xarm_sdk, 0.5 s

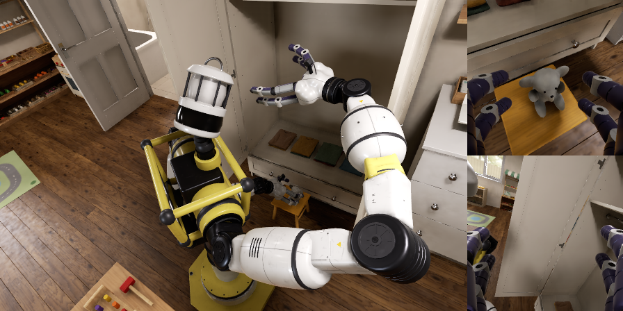R 449 57 1345, -30 95 -7, 89 30 34, 202, tips 29 -117 235, 29 116 235, -29 116 235, -29 -116 235. L 607 220 331, 73 6 -69, 8 -100 0, 137, tips 29 81 235, 29 -81 235, -29 -81 235, -29 81 235. Camera -26 -825 1881, 19 70 -68, 91 -39 -15
right.set_servo_cartesian([449.4, 56.8, 1345.4, 101.9, -69.8, -173.9])
right.set_gripper_position(850)
right.move_thumb(29.5, -116.6, 234.7)
right.move_index(29.5, 116.4, 234.7)
right.move_middle(-29.5, 116.4, 234.7)
right.move_ring(-29.5, -116.4, 234.7)
left.set_servo_cartesian([607.3, 219.9, 331.4, -179.7, -46.7, 4.5])
left.set_gripper_position(577)
left.move_thumb(29.5, 81.5, 234.6)
left.move_index(29.5, -80.9, 234.9)
left.move_middle(-29.5, -80.9, 234.9)
left.move_ring(-29.5, 80.9, 234.9)

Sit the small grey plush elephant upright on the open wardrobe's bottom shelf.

right.set_servo_cartesian([449.3, 56.7, 1345.6, 101.6, -69.8, -173.5])
left.set_servo_cartesian([640.6, 222.2, 300.5, -179.9, -46.9, 4.4])
left.move_thumb(29.5, 81.6, 234.6)
left.move_index(29.5, -81.3, 234.9)
left.move_middle(-29.5, -81.3, 234.9)
left.move_ring(-29.5, 81.2, 234.9)
